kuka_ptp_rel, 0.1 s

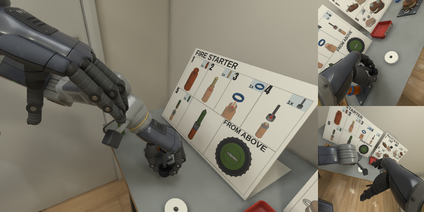R joints -62 63 34 115 -58 -115 -17, 424 -53 283, 0 0 -100, 100 0 0, 96, tips 15 -12 123, 21 106 124, 4 106 125, -13 107 122, -28 104 102. L joints 15 49 -63 82 22 -74 36, 568 10 53, 0 0 -100, -97 26 0, 23, tips 15 -27 124, 24 -65 126, 6 -65 125, -10 -43 56, -22 -42 51. Torso joints 560. Camera 498 -287 421, 16 84 -51, 98 -20 -1

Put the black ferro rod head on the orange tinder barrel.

L: PTP_REL {A1 0.19, A2 0.62, A3 0.62, A4 0.74, A5 0.50, A6 -1.21, A7 -0.15}
L: GRIP(8.3)
